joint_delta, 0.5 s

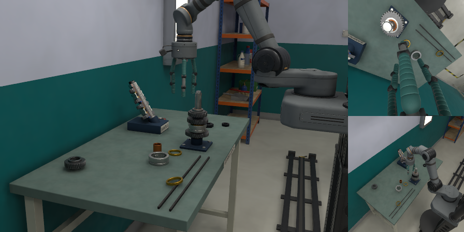R joints -20 35 23 101 -18 66 67, 550 -42 257, 0 0 -100, -98 18 0, 76. Torso joints 805. Base. Camera 116 1285 516, 32 -91 -25, -94 -34 2

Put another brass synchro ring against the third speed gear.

R431534661547573246644500 B500500500
